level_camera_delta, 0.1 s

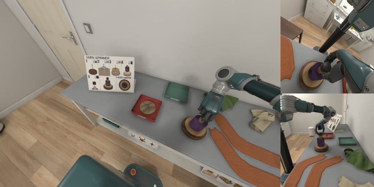R 354 459 245, 3 100 -3, -59 0 -80, 30, tips 14 24 124, 24 69 125, 7 70 125, -10 41 64, -21 39 58. Base. Camera 633, 0 75 66, 100 0 0

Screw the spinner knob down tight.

R501501499500560500484t502516496i499491498m499492498r500500497l501501497 B500500500
